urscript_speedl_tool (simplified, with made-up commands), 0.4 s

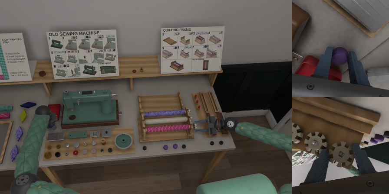R 379 1299 797, -89 42 17, 10 54 -84, 44. L -578 1375 825, -10 98 18, -86 0 -51, 29. Base. Camera 1391, 3 78 62, 100 -4 0

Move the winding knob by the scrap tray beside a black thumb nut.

right: speedl(in_tool([-0.008, -0.002, 0.011, 0.00, 0.00, 0.00]), a=5)
right: rq_move(176)
left: speedl(in_tool([0.000, 0.000, 0.000, 0.01, 0.01, 0.00]), a=5)
left: rq_move(211)
set_base([0.000, 0.000, 0.000])
